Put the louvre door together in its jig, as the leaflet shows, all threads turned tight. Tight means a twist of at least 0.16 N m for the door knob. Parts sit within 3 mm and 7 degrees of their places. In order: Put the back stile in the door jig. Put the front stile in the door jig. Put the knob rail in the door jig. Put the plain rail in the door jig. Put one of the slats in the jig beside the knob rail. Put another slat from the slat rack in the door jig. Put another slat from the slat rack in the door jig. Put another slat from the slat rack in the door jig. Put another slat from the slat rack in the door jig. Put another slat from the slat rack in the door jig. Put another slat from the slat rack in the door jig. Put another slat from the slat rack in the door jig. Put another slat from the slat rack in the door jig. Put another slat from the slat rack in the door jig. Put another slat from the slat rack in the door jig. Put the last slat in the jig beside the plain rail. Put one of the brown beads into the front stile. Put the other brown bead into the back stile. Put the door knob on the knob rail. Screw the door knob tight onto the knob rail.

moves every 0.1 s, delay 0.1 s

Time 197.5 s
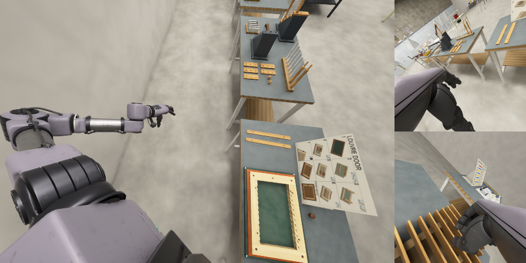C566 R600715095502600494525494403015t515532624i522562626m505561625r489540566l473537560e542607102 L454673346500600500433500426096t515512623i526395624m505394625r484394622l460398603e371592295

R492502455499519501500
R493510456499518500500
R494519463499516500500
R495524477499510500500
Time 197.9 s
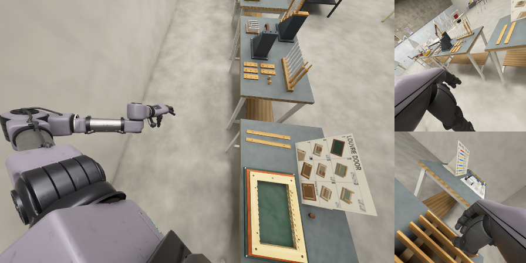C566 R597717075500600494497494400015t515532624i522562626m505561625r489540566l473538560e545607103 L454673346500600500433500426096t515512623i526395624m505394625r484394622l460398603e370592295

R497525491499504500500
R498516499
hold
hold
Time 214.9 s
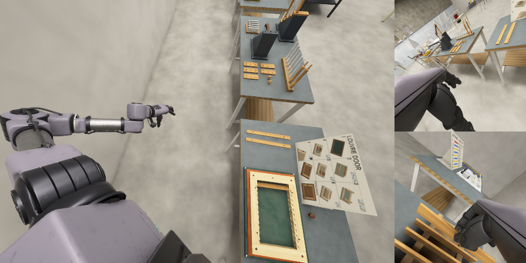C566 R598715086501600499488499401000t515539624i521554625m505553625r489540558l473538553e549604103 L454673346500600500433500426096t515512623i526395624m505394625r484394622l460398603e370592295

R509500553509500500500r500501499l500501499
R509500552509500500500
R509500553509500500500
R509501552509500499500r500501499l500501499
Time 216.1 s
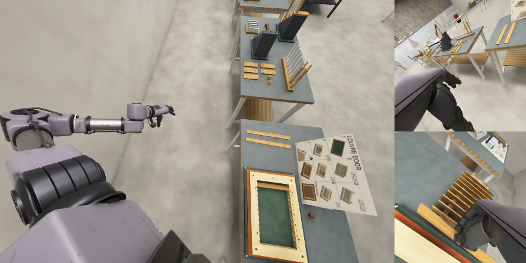C566 R610715156503593538489538408000t515539624i521554625m505553625r488543556l472540551e550625119 L454673346500600500433500426096t515512623i526395624m505394625r484394622l460398603e370592295

R509501551509500499500
R509501553509500499500
R509501552508500499500
R509501553508500499500
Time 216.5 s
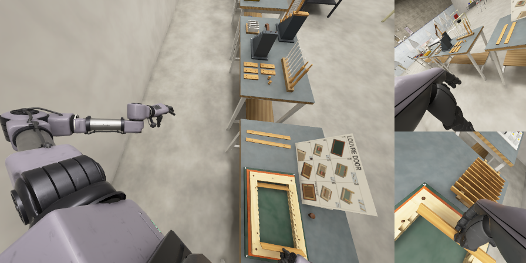C566 R614715179504587549489550414000t515539624i521554625m505553625r488543556l472540551e549637133 L454673346500600500433500426096t515512623i526395624m505394625r484394622l460398603e370592295

R508501552508500499500
R509500551509500499500
R509500551509500499500
R509501552509500499500
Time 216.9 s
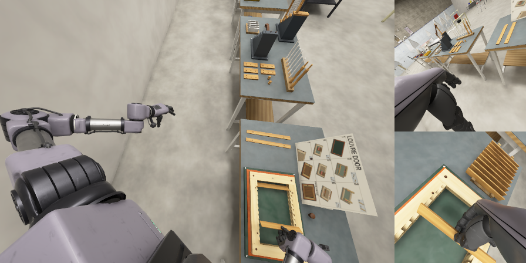C566 R617715203505580560490560421000t515539624i521554625m505553625r488543556l472540551e549645151 L454673346500600500433500426096t515512623i526395624m505394625r484394622l460398603e370592295

R508502553509500499500
R508504547507500498500
R506511534505500499500
R503515519503500500500
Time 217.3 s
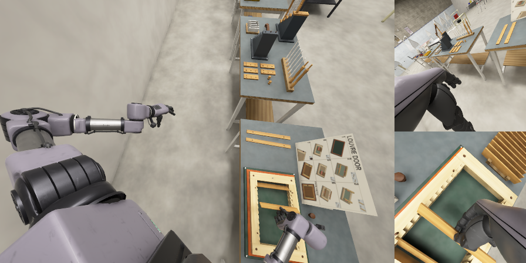C566 R621716226506571570491570429000t515539624i521554625m505553625r488543556l472540551e550648169 L454673346500600500433500426096t515512623i526395624m505394625r484394622l460398603e370592295

R501511507
hold
hold
hold
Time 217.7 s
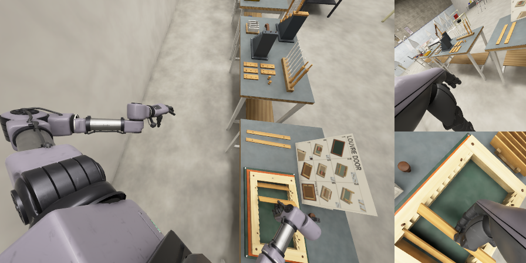C566 R622720231506570572491572431000t515539624i521554625m505553625r488543556l472540551e551648175 L454673346500600500433500426096t515512623i526395624m505394625r484394622l460398603e370592295

R500500500
R500501501500500499500
R501505507500498498500
R501510512500497497500
R502510513500497498500
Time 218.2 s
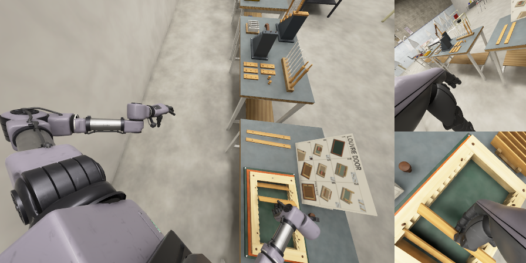C566 R622721232506570572493572431000t515539624i521554625m505553625r488543556l472540551e551648176 L454673346500600500433500426096t515512623i526395624m505394625r484394622l460398603e371592295

R501507508
R502505506
R501504505t505528486i499484493
R502503503
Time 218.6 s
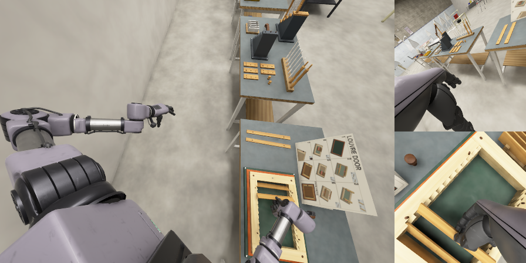C566 R623725236506569572496572431000t515539624i521554625m505553625r488543556l472540551e552648182 L454673346500600500433500426096t515512623i526395624m505394625r484394622l460398603e370592295

R503502502
R502501502499501499500
R500502503499502498500
R500502503500502498500
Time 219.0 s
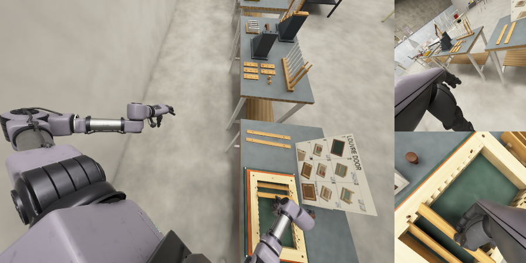C566 R623726237506570571496572430000t515539623i521554625m505553625r488543556l472540551e552647184 L454673346500600500433500426096t515512623i526395624m505394625r484394622l460398603e370592295

R500502504500502498500
hold
R501500501500501500500
hold
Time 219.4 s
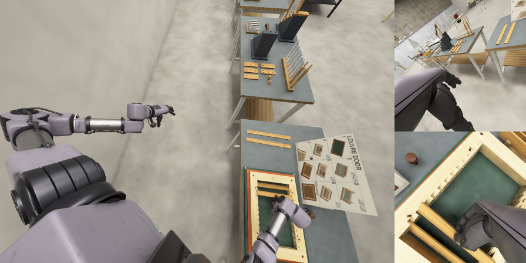C566 R623727239510570571497572430000t516539623i521554625m505553625r488543556l472540551e551648185 L454673346500600500433500426096t515512623i526395624m505394625r484394622l460398603e371592295

hold
R500500501
R499501502
R500503504500499500500
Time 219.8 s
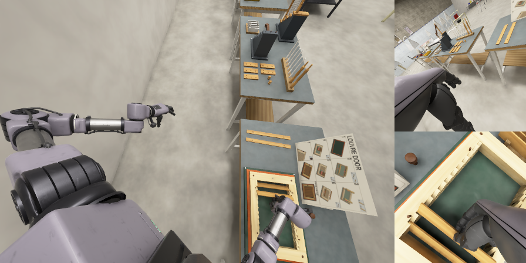C566 R623727239510570571496572430000t516539623i521554625m505553625r488543556l472540551e551648185 L454673346500600500433500426096t515512623i526395624m505394625r484394622l460398603e371592295

R500505506
R501506508
R501507509
R501507509
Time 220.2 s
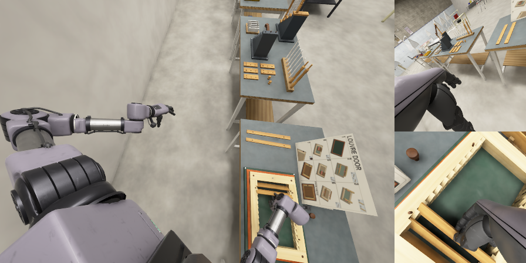C566 R624729242510570571497572430000t516539623i521554625m505553625r488543556l472540551e552647188 L454673346500600500433500426096t515512623i526395624m505394625r484394622l460398603e371592295

R501507509
R501505507
R501503504t503521491i499487495m500489494
R500502502t501507497i500496498m500496498
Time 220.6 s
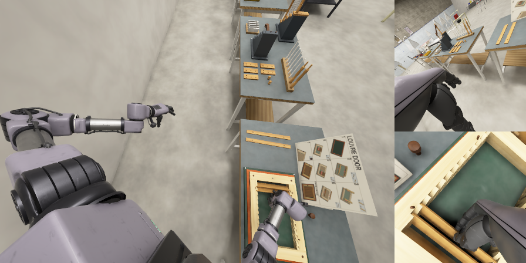C566 R624732245509570571497572430000t516539623i521554625m505553625r488543556l472540551e554645193 L454673346500600500433500426096t515512623i526395624m505394625r484394622l460398603e370592295

Rt500499500i500501500m500501500
hold
Ri500501500m500501500
Rt500500499i500501500m500501500
Rt500498500i500503500m500503500
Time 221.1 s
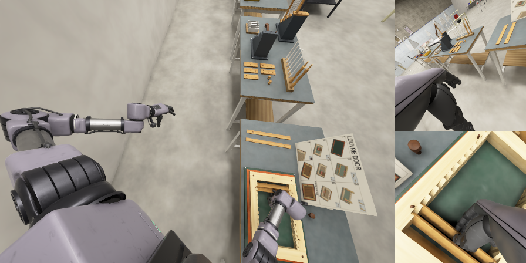C566 R624732245510570571496572430004t515537624i521556625m505555626r488543556l472540551e554645194 L454673346500600500433500426096t515512623i526395624m505394625r484394622l460398603e370592295

Rt500496500i500505500m500505500
Rt500496500i500503500m500503500
Rt500498500i500502500m500503500r500498504l500499504
R500498498r500499505
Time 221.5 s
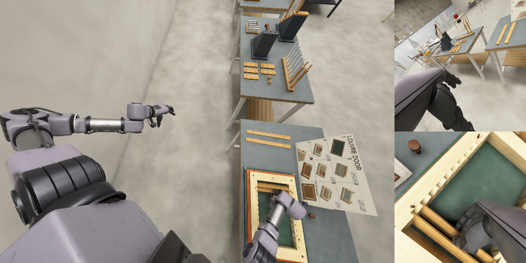C566 R624732245510570571496572430011t515534624i522560625m505559625r488543556l472540551e554645194 L454673346500600500433500426096t515512623i526395624m505394625r484394622l460398603e370592295

R499490492r500499505l500499504
R498479484t500499501i500501500m500501500r500499504l500499503
R497467480499500501500r500499504l500499503
R497460476498500501500r500499504l500499503
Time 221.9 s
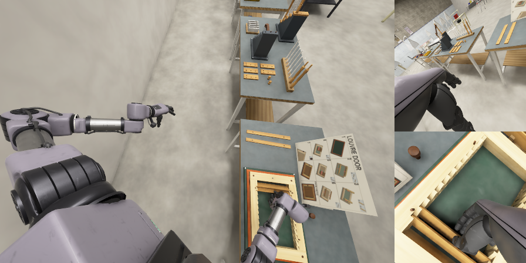C566 R624727242510570571496571430013t515533624i522561625m505561625r489541561l473539556e552647188 L454673346500600500433500426096t515512623i526395624m505394625r484394622l460398603e371592295

R495470464496500501500
R492486452493500501500l500500502
R490496447492500502500r500500501l500500501
R491499447492500502500
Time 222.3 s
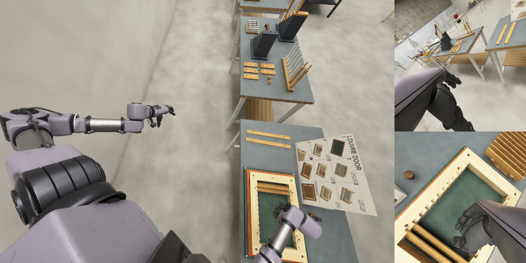C566 R621715226509575566495566425014t515532625i522561625m505561625r489540565l473538559e548649172 L454673346500600500433500426096t515512623i526395624m505394625r484394622l460398603e370592295

R491500446492500501500
R491500445491500501500
R491499446491501502500
R492499447492501502500
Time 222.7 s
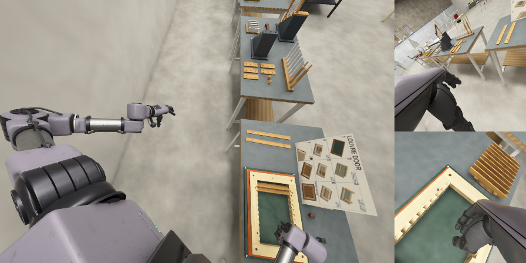C566 R617715202508583555494556417014t515532625i522561625m505561625r489540566l473538559e546646153 L454673346500600500433500426096t515512623i526395624m505394625r484394622l460398603e371592295

R491500445491500502500
R490500446491500502500
R491499446491500501500
R491499446491500501500
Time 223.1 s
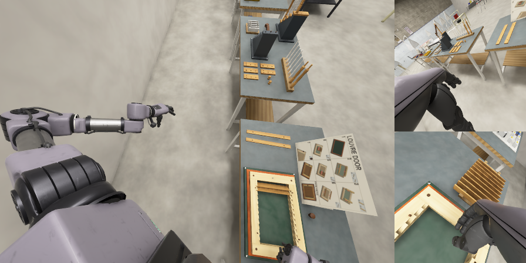C566 R613715178506589544491545411014t515532625i522561625m505561625r489540566l473538559e547639135 L454673346500600500433500426096t515512623i526395624m505394625r484394622l460398603e371592295

R491500447492501502500
R491500446491501502500
R491499446491500502500
R490499445491500501500
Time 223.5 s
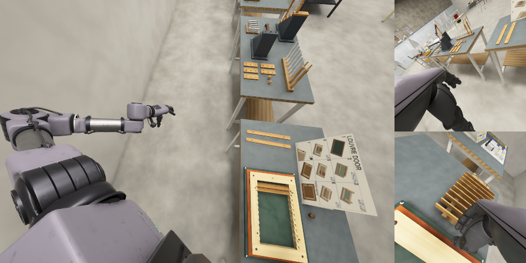C566 R609715154505595532490532406014t515532625i522561625m505561625r489540566l473538559e548627120 L454673346500600500433500426096t515512623i526395624m505394625r484394622l460398603e371592295

R491499445491501501500
R491500446491501502500
R491500447492500502500
R491500445491500501500
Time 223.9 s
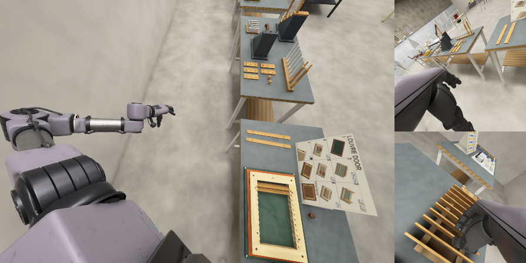C566 R605715130503598519489520403014t515532625i522561625m505561625r489540566l473538559e550615110 L454673346500600500433500426096t515512623i526395624m505394625r484394622l460398603e371592295

R491499446491501501500
R490500448491501502500
R491500447491500502500
R491502447491500501500
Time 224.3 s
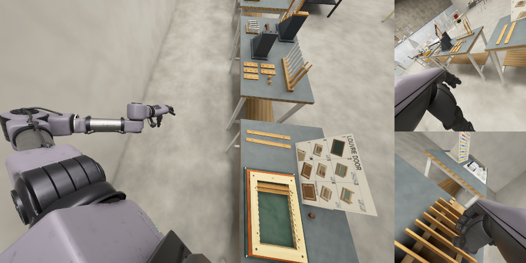C566 R601715106501600507488507401014t515532625i522561625m505561625r489540566l473538559e550607105 L454673346500600500433500426096t515512623i526395624m505394625r484394622l460398603e371592295

R492509453492500501500
R493519460493501501500
R495525476
R498525491498500500500
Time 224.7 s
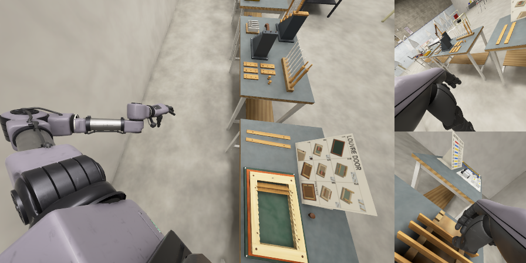C566 R598719084499600495487495401014t515532625i522561625m505561625r489540566l473538559e546612107 L454673346500600500433500426096t515512623i526395624m505394625r484394622l460398603e370592295

R500516499
hold
hold
R500500501
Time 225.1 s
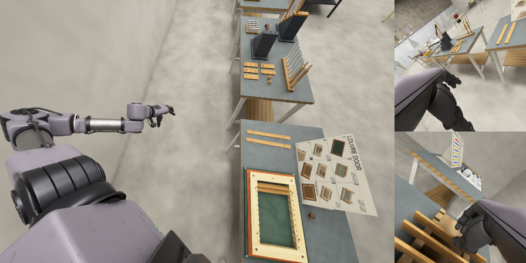C566 R597726082498600493487493401014t515532625i522561625m505561625r489540566l473538559e543621112 L454673346500600500433500426096t515512623i526395624m505394625r484394622l460398603e371592295

R500502501
R500508500
R501514500
R500515501
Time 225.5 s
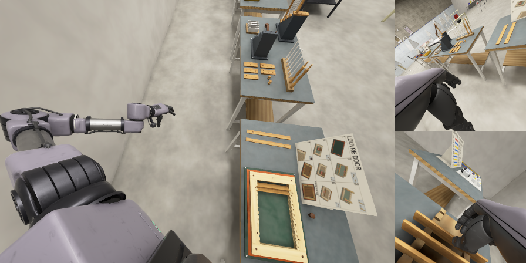C566 R597727082499600493487493401014t515532625i522561625m505561625r489540566l473538559e543622114 L454673346500600500433500426096t515512623i526395624m505394625r484394622l460398603e370592295

R500512501
R500507500
hold
hold
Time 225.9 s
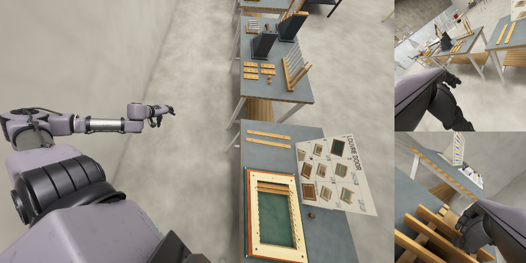C566 R597733082499600494487493401014t515532625i522561625m505561625r489540566l473538559e543628119 L454673346500600500433500426096t515512623i526395624m505394625r484394622l460398603e370592295

Rt500502500i500498500m500498500
Rt500505500i500495500m500495500
Rt500505500m500495500
Rt500505500i499495500m500495500
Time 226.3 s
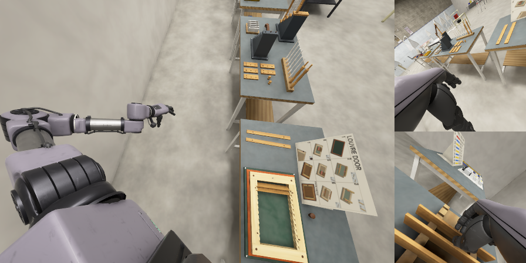C566 R597733082499600493487493401010t515534625i522560625m505559626r489540566l473538559e543628119 L454673346500600500433500426096t515512623i526395624m505394625r484394622l460398603e370592295

Rt500505500i499495500m500494500
Rt500502500i499495500m500497500
Rt500507498i500497499m500497498
Rt502519492i499492496m500492495r500500498l500500498
